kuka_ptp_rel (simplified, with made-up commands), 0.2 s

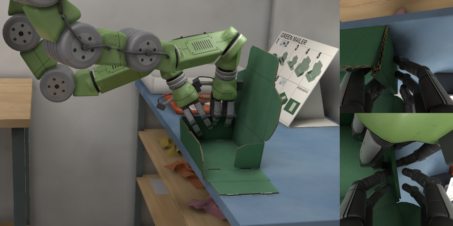R joints -25 33 37 26 48 -102 -25, 616 127 69, 6 33 -94, 13 93 34, 20, tips 18 -17 146, 18 19 146, -18 19 147, -18 -19 147. L joints -6 -10 31 93 152 98 58, 571 137 39, 52 -9 -85, 15 99 -1, 9, tips 18 0 145, 18 -25 145, -18 -18 145, -18 3 146. Torso joints 737. Base. Camera 94 -1412 531, 22 94 -27, 97 -22 5

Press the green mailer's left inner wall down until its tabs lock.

R: PTP_REL {A1 0.61, A2 1.11, A3 0.73, A4 -0.81, A5 2.63, A6 -3.43, A7 -3.18}
R: GRIP(20.0)
R: SET_thumb({thumb_x 0.9, thumb_y -0.4, thumb_z 0.5})
L: GRIP(0.0)
L: SET_thumb({thumb_x 0.0, thumb_y -15.4, thumb_z -11.1})
L: SET_index({index_x 0.0, index_y 24.7, index_z -11.7})
L: SET_middle({middle_x 0.0, middle_y 22.7, middle_z -14.1})
L: SET_ring({ring_x 0.0, ring_y -21.4, ring_z -17.8})
